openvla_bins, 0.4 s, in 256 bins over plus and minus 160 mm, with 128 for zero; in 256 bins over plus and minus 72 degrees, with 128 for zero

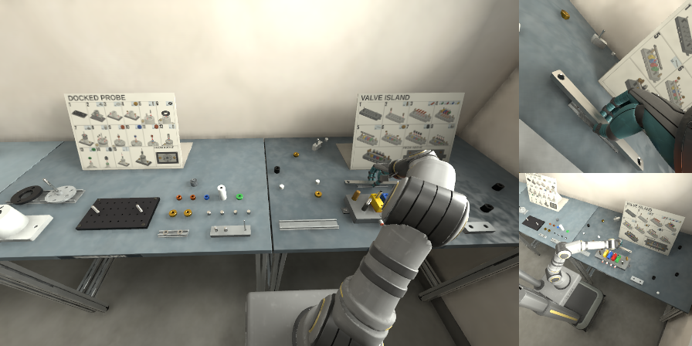R 438 36 728, 0 72 70, -3 -70 72, 11, tips 13 29 105, 17 53 105, 3 52 106. Base. Camera 551, 0 -72 -70

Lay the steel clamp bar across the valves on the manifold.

129 118 92 128 128 128 0 127 127 128 128 128 128 128 128 128 128 128 128
